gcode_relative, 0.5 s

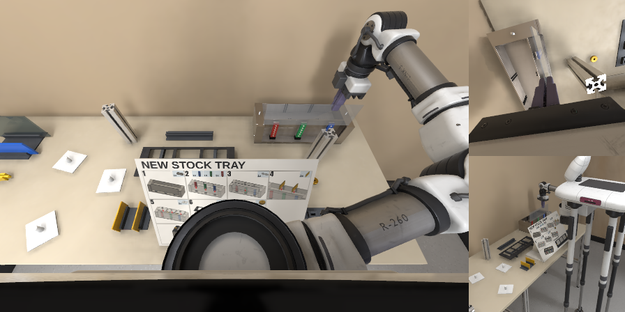R 701 -335 201, 0 0 -100, -100 1 0, 2. Base. Head 0 57. Camera 240 0 614, 54 0 -84, 0 -100 0

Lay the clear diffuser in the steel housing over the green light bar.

G91 G1 X0.5 Y-0.1 Z-7.4 A0.0 B0.0 C0.0 S0.2
